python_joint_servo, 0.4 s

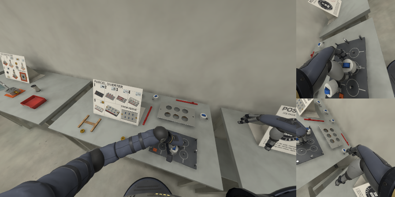R joints -27 43 64 132 78 -98 -10, 301 -459 313, 0 0 -100, 98 20 0, 96, tips 15 -12 123, 21 106 124, 4 106 125, -13 107 122, -28 104 102. L joints 31 3 -72 94 37 -63 -9, 336 -174 65, 0 0 -100, -12 99 0, 42, tips 15 -17 124, 24 -74 125, 6 -74 125, -10 -42 56, -22 -42 51. Torso joints 855. Base. Camera 131 -3 718, 70 -3 -71, -4 -100 0
right.servo_j([-0.466, 0.752, 1.118, 2.297, 1.361, -1.707, -0.180])
right.gripper.move(0.096)
right.move_thumb(0.015, -0.012, 0.123)
right.move_index(0.021, 0.106, 0.124)
right.move_middle(0.004, 0.106, 0.125)
right.move_ring(-0.013, 0.107, 0.122)
right.move_little(-0.028, 0.104, 0.102)
left.servo_j([0.547, 0.060, -1.258, 1.634, 0.643, -1.100, -0.161])
left.gripper.move(0.042)
left.move_thumb(0.015, -0.017, 0.124)
left.move_index(0.024, -0.074, 0.125)
left.move_middle(0.006, -0.074, 0.125)
left.move_ring(-0.010, -0.042, 0.056)
left.move_little(-0.022, -0.042, 0.051)
torso.move(0.855)
base.move(0.000, 0.000, 0.000)

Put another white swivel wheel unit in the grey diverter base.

right.servo_j([-0.466, 0.752, 1.117, 2.295, 1.360, -1.706, -0.181])
left.servo_j([0.521, 0.062, -1.272, 1.607, 0.606, -1.049, -0.166])
left.gripper.move(0.027)
left.move_thumb(0.017, -0.043, 0.118)
left.move_index(0.023, -0.061, 0.122)
left.move_middle(0.006, -0.061, 0.121)
left.move_ring(-0.011, -0.042, 0.056)
left.move_little(-0.021, -0.041, 0.051)
